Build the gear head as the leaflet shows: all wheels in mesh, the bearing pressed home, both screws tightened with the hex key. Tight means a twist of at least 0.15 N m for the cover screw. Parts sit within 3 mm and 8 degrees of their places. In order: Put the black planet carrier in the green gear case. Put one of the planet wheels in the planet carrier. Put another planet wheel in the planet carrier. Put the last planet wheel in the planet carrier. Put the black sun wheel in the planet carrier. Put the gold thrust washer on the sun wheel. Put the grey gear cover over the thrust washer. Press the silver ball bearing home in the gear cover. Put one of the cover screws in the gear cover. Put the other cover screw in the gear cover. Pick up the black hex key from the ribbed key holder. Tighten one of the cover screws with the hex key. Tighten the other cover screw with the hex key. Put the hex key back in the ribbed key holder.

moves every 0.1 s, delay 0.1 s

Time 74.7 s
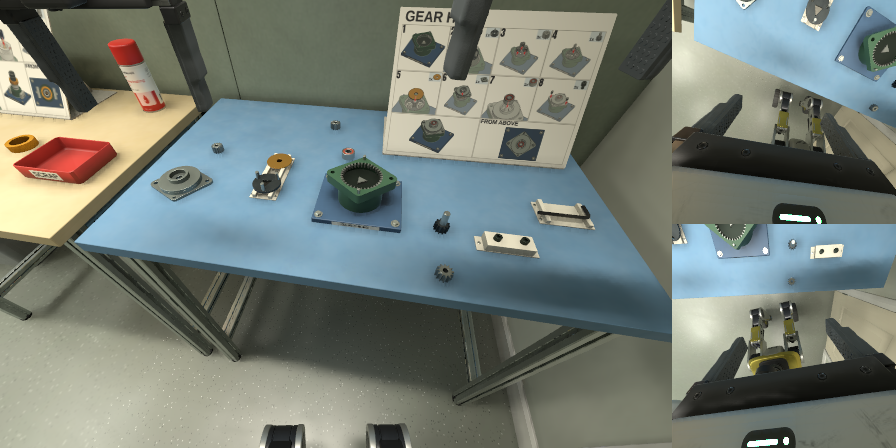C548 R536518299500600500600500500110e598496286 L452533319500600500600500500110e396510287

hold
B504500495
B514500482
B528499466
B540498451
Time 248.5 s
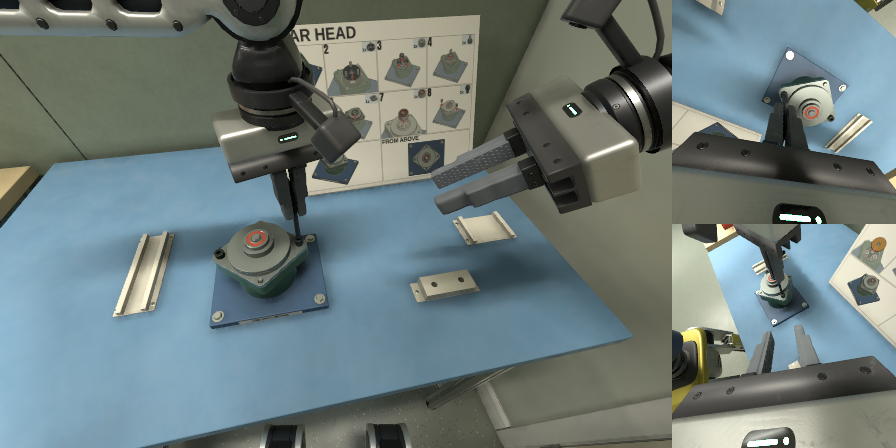C548 R527548305424564511515501599030e626512254 L487563310500600500421500439006e416505298

L500500500500447500500e501490496
L500500500500447500500e502490496
L500500499500447500500e502489496
L500500499500448500500e502489496
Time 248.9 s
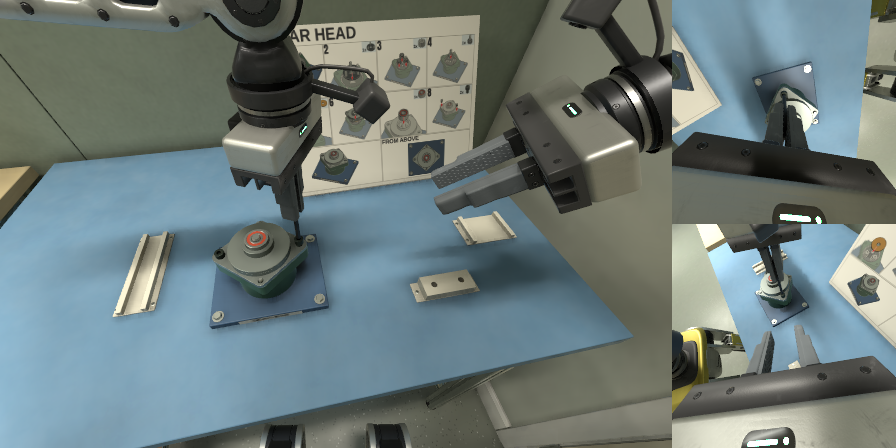C548 R527548305424564511515501599030e626512254 L487562310500600501490501400006e417500296

L500500499499448500500e502489496
L500500499500447500500e502489495
L500500499500447500500e503488495
L500499500500447500500e503488495
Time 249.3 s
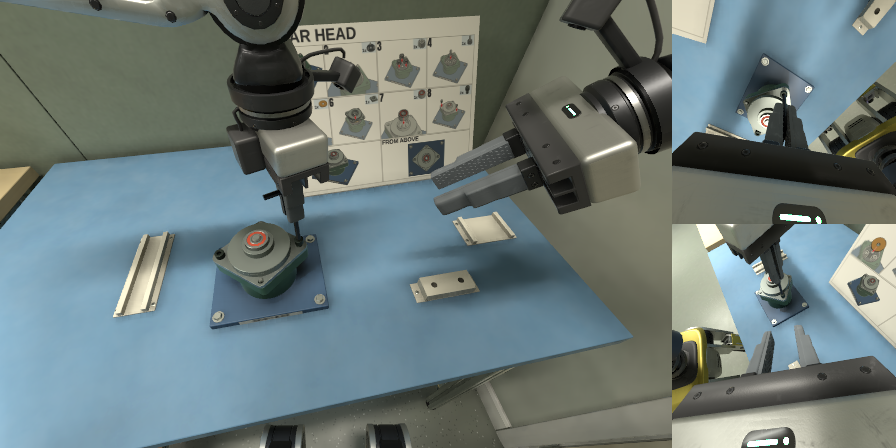C548 R527548305424564511515501599030e626512254 L487563309500600500565500424006e418495294

L501499500500447500500e504487494
L501501499500447500500e505487494
L501501500500447500500e505487494
L501500500500448500500e506486493
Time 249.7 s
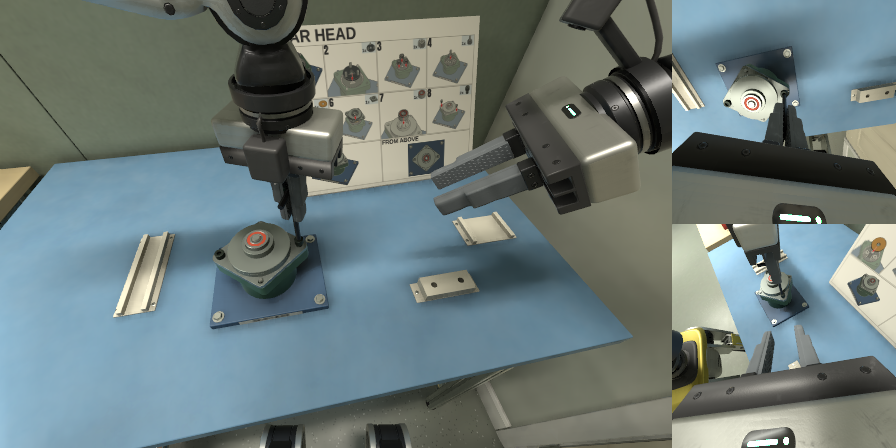C548 R527548305424564511515501599030e626512254 L488563309500600500600500506006e420489292

L501499500500448499500e506486492
L501499500500447500500e507486492
L500500501500447500500e509485491
L500500501500447500500e509485490
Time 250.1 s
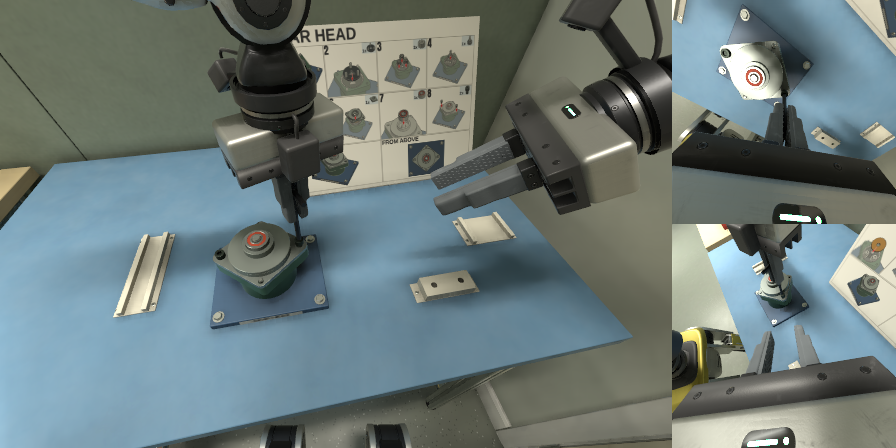C548 R527548305424564511515501599030e626512254 L488563310500600500564500577006e424483288

L500500501500447500500e510485490
L501501501500451500500e511486491
L501502501501470500500
L500502500
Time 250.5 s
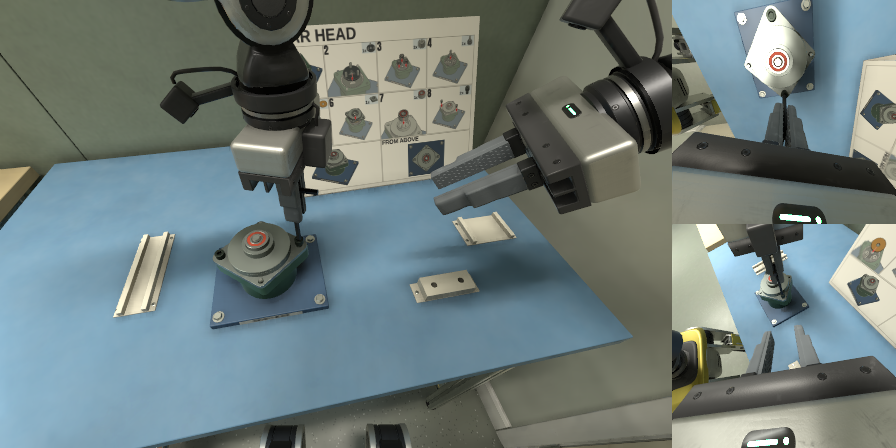C548 R527548305424564511515501599030e626512254 L488563310500600500513500599006e428477284

L500503500500499500500
L500504500
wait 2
L498504500
L497503500
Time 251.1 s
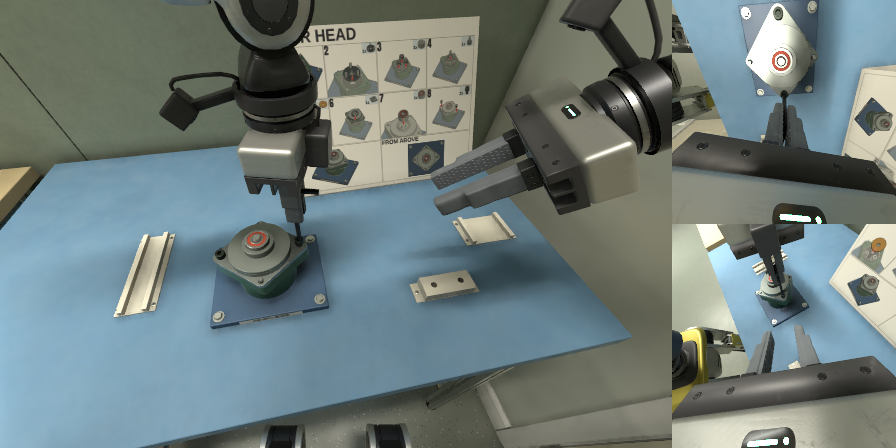C548 R527548305424564511515501599030e626512254 L488563310500600500512500599006e428477284

hold
hold
L500502500
L501501500
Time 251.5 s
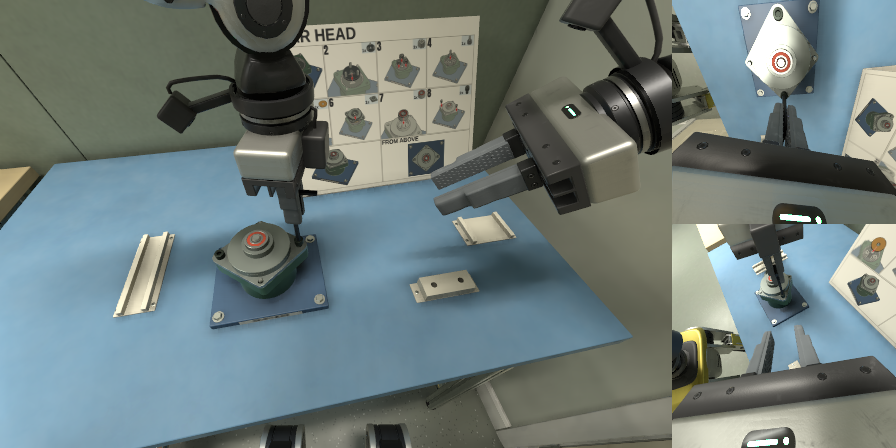C548 R527548305424564511515501599030e626512254 L488564310501600500512500599006e427478284

L501501500
hold
hold
L501500500500523500500
